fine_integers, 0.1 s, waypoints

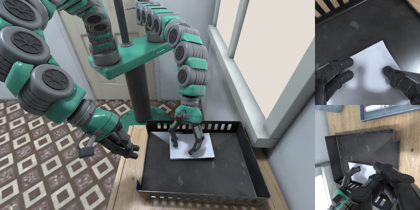R 736 -490 958, 46 42 -78, -58 -53 -62, 0, tips 0 27 140, 12 18 154, -12 17 152. L 770 -330 827, 30 -47 -83, -95 -26 -19, 46, tips 0 33 145, 12 -30 147, -12 -30 147. Camera 963 -591 1326, -57 46 -68, 68 73 -7
73647,-48960,95812,-22929,10161,-3530,0,0,2697,13973,1152,1751,15354,-1151,1665,15247,76968,-33008,82678,22086,-17790,8154,4609,0,3285,14512,1151,-3032,14700,-1151,-3034,14684

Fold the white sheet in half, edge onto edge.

73662,-48963,95803,-22969,10144,-3452,0,0,3261,13555,1152,1393,15294,-1152,1347,15342,77141,-32897,81910,22609,-17096,7916,10185,0,7558,13903,1151,-4979,14698,-1151,-4981,14683
